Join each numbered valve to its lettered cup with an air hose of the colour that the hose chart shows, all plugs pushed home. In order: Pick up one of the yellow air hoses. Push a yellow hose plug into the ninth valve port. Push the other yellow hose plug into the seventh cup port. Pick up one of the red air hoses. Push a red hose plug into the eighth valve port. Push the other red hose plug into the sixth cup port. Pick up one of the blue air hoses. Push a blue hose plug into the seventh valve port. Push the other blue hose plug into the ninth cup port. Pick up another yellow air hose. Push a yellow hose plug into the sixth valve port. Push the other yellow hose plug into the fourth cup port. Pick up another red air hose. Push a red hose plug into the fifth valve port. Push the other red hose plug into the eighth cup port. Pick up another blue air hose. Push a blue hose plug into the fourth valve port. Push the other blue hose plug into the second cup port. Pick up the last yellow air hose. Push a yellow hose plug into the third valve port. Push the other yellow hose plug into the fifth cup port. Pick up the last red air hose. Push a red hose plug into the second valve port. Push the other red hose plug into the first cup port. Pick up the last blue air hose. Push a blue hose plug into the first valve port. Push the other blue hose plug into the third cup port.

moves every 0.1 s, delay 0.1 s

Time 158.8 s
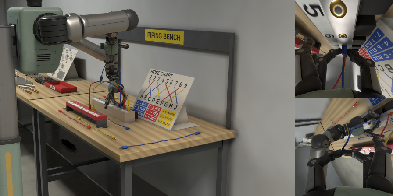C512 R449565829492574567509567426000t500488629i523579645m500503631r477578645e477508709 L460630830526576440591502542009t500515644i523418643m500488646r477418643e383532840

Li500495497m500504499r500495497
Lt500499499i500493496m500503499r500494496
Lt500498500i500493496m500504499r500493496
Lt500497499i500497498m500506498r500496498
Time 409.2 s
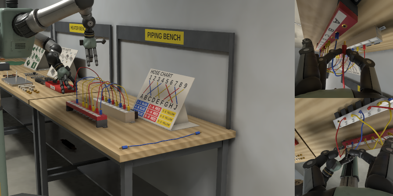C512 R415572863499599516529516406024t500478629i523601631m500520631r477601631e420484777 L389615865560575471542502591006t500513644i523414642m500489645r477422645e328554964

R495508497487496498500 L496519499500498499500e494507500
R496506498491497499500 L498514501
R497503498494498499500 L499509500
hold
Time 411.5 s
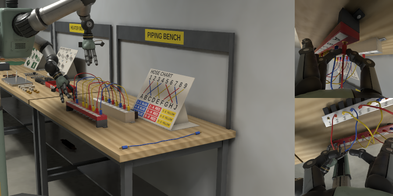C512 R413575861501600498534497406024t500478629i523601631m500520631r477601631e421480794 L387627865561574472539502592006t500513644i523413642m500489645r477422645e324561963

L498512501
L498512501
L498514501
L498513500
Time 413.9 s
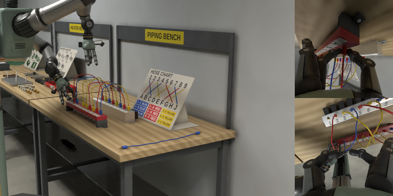C512 R413575861501600498534497406024t500478629i523601631m500520631r477601631e421480794 L387630865561574472539502592010t500515644i523413641m500488646r477417643e324562962

hold
Lt500501500m500499500
Lt500502500m500499500r500499500
Lt500506500i500499499m500495500r500498500
Lt500508500i500493495m500493500r500492496
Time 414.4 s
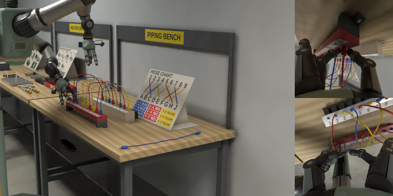C512 R413575861501600498534497406024t500478629i523601631m500520631r477601631e421480794 L387630865561574472539502592014t500517645i523410640m500486646r477416641e324562962

Lt500506500i500492494m500493500r500488492
Li500492493r500487491
Li500495496r500490492
Li500493494r500494495
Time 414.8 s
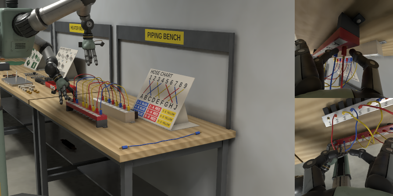C512 R413575861501600498534497406024t500478629i523601631m500520631r477601631e421480794 L387630865561574472539502592027t500523645i523404635m500479646r477402633e324562962

Lr500498498
L499500500i500496496
L498498500
L495494501r500496496
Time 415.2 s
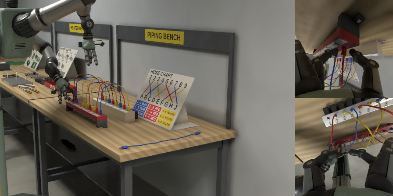C512 R413575861501600498534497406024t500478629i523601631m500520631r477601631e421480794 L387630865561574472539502592028t500524645i523398630m500478646r477401632e324562962

L491489505e497492508
L486484511r500497498
L484482519
L483481528500499499500r500496497
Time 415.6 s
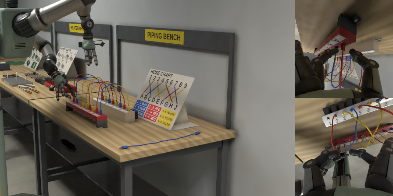C512 R413575861501600498534498406024t500478629i523601631m500520631r477601631e421480794 L383625868561574472539502592028t500524645i523397629m500478646r477400632e322559966

L483481537r500498498
L485482544500500498500e459472531
L487484547r500499499e453470529
L487484548499499498500e448471523
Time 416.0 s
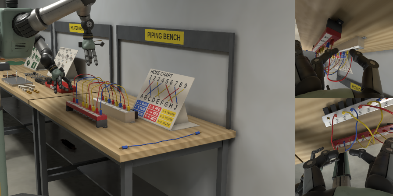C512 R413575861501600498534498406024t500478629i523601631m500520631r477601631e421480794 L377617885563573473538502592028t500524645i523397629m500478646r477400631e307550978

L487484548r500497497e446471519
L487485548500499498500e445471514
L487485548500499498500
L487485548
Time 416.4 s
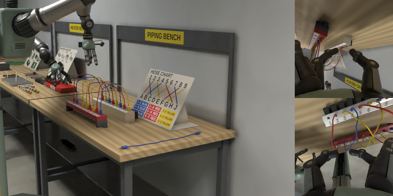C512 R413575861501600498534497406024t500478629i523601631m500520631r477601631e421480793 L371610907565571473537501593028t500524645i523397629m500478646r477399631e283537986

L487485547500499499500
L488484547500499498500
L488484548500499498500
L488484548
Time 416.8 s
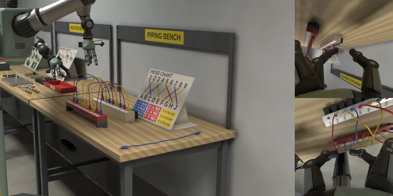C512 R413575861501600498534497406024t500478629i523601631m500520631r477601631e421480794 L366603928567569473536501593028t500524645i523397629m500478646r477400631e260527986

L488484548500499499500
L488484548499499498500
L488484547499499498500
L488484547500499498500
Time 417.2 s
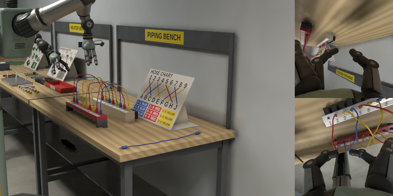C512 R413575861501600498534497406024t500478629i523601631m500520631r477601631e421480794 L360597950569567474535501594028t500524645i523397629m500478646r477400631e243520980

L488484547
L488484547500499499500
L488484547500499498500
L488484546500499498500e494501496
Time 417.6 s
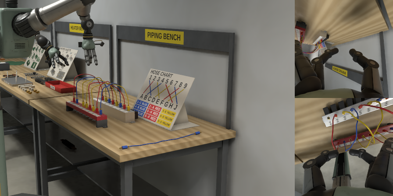C512 R413575861501600498534497406024t500478629i523601631m500520631r477601631e421480794 L355590971571566474534501594028t500524645i523397629m500478646r477400631e234517975

L488483548
L488483547500499499500
L488484546500499498500
L489483546500499498500
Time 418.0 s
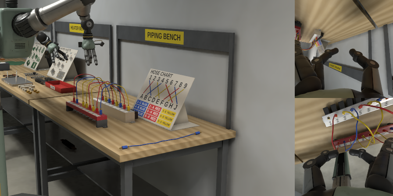C512 R413575861501600498534497406024t500478629i523601631m500520631r477601631e421480794 L350583992573564475532500595028t500524645i523397629m500478646r477400631e232517974

L490484543500499499500
L490486538500499499500
L492489530500499499500
L495492519
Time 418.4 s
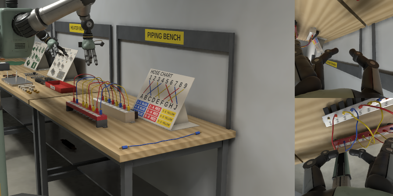C512 R413575862501600498534497406024t500478629i523601631m500520631r477601631e421480794 L345576999575562475531500595028t500524645i523397629m500478646r477400631e236517976

L497495509500500499500
L499497502
hold
hold
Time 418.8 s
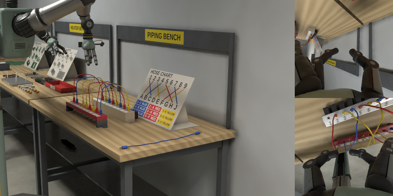C512 R413575861501600498534497406024t500478629i523601631m500520631r477601631e421480793 L344575999575561475531500595028t500524645i523397629m500478646r477400631e237517977

hold
hold
hold
L500499497
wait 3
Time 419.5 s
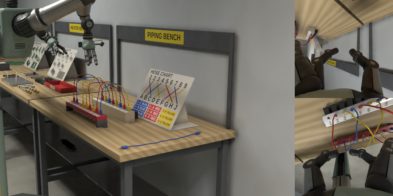C512 R413575861501600498534497406024t500478629i523601631m500520631r477601631e421480793 L344576999575561475531500595028t500524645i523397629m500478646r477400631e236517977

B500498500
B501491499
L500498498 B503481497
B504471496
B505462495
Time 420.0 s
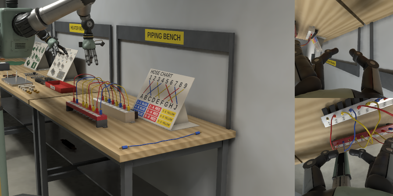C512 R416575858502600497534497406024t500478629i523601631m500520631r477601631e426480786 L348576999575561475532500595028t500524645i523397629m500478646r477400631e242517971

B506453493
B507446492
B507442492
B507438491
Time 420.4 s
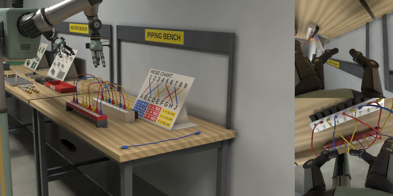C512 R429575840501600498532497405024t500478629i523601631m500520631r477601631e435480771 L364575995575561474534500594028t500524645i523397629m500478646r477400631e255517960

B508435491
B509433491
B508432490
B508435490
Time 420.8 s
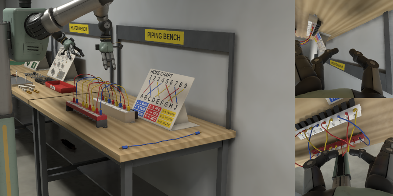C512 R448575811501600497529497404024t500478629i523601631m500520631r477601631e455480739 L388576968574561471536500593028t500524645i523397629m500478646r477400631e281517933

B508438491
B507443492
B506449493
B506456494
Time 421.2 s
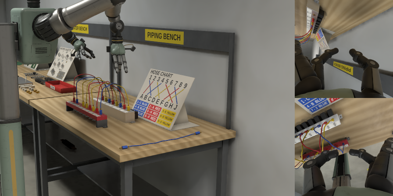C512 R463575788501600498527498404024t500478629i523601631m500520631r477601631e465480720 L407575946573561470539500592028t500524645i523397629m500478646r477400631e295517917

B505464495
B503473496
B502483497
L497500501500500500500 B501493499
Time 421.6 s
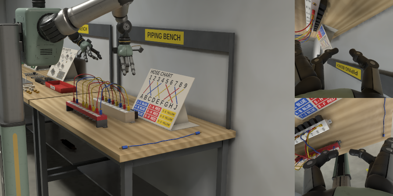C512 R472575772501600498525498403024t500478629i523601631m500520631r477601631e474480705 L418575932572562469540500592028t500524645i523397629m500478646r477400631e307517904

L497500502
hold
hold
hold
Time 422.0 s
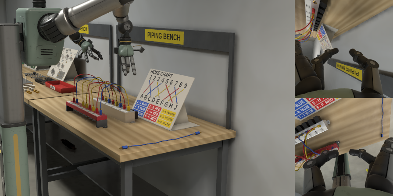C512 R473575772501600498525497403024t500478629i523601631m500520631r477601631e475480703 L419576931572561468540500592028t500524645i523397629m500478646r477400631e308517903

hold
hold
hold
hold
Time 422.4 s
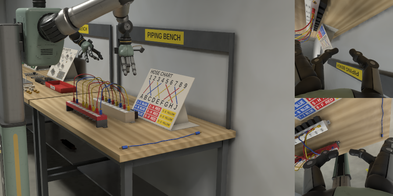C512 R473575771501600498525497403024t500478629i523601631m500520631r477601631e475480703 L420575930572562468540500592028t500524645i523397629m500478646r477400631e308517903

hold
R501503494
R504508488
R507515480
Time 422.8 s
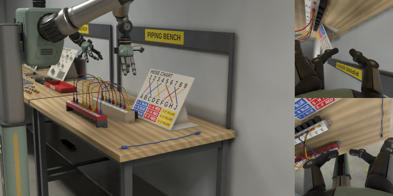C512 R473576771501600497525497403024t500478629i523601631m500520631r477601631e475480702 L419576931572561468540500592028t500524645i523397629m500478646r477400631e308517903

R510521473
R513527466
R514531462
R514532461e496520471
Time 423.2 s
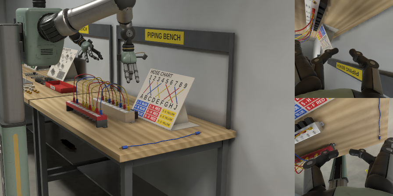C512 R478585760501600498525498403024t500478629i523601631m500520631r477601631e475487693 L419575931572562468540500592028t500524645i523397629m500478646r477400631e308517903

R515532461
R515532461
R515532461
R515532461e491527474
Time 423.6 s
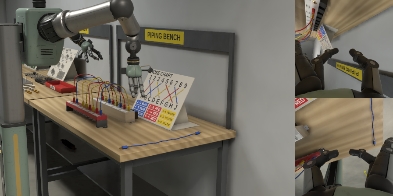C512 R484599744500600498525498403024t500478629i523601631m500520631r477601631e473496680 L419575931572561468540500592028t500524645i523397629m500478646r477400631e308517903

R515532461e489531473
R515532460e487530474
R515532460e486527476
R514531461e487522481
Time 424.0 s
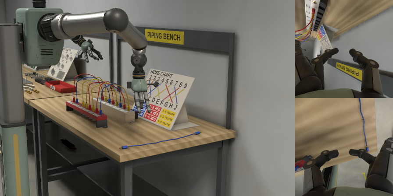C512 R491614727500600498525498403024t500478629i523601631m500520631r477601631e467509667 L419575931572562468540500592028t500524645i523397629m500478646r477400631e308517903

R514531462e489519485
R513528466e492515490
R511523471e494510494
R508516479e497506497
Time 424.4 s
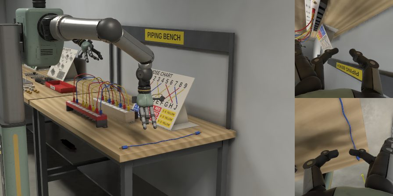C512 R498627711500600498525498403024t500478629i523601631m500520631r477601631e462517660 L419575931572562468540500592028t500524645i523397629m500478646r477400631e308517903

R504510486
R501504494
hold
R499499500499500500500
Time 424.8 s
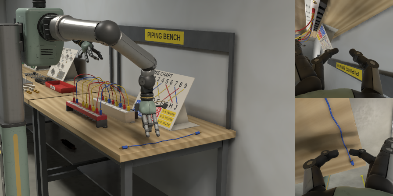C512 R500632705501600498525498403024t500478629i523601631m500520631r477601631e461519659 L419575931572562468540500592028t500524645i523397629m500478646r477400631e308517903

hold
hold
hold
hold
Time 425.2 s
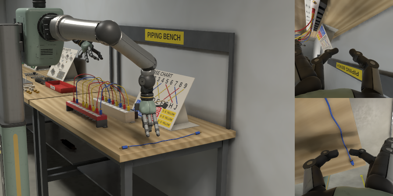C512 R500632705500600497525497403024t500478629i523601631m500520631r477601631e461519659 L419575931572562468540500592028t500524645i523397629m500478646r477400631e308517903

hold
hold
R500500498
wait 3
R500505500t500501500i500502498m500499500r500502498
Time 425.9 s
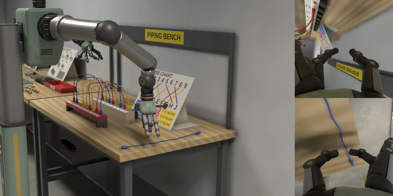C512 R501632705501600497525497403024t500478629i523601631m500520631r477601631e461519659 L419575931572562468540500592028t500524645i523397629m500478646r477400631e308517903

R500511500t500503499i500500499m500496498r500500499
R500518499t500501500i500502498m500498500r500502498
R500524500500501499500t500501499i500502498m500498499
R499527500t500503499i500501499m500496499r500502499e505516508
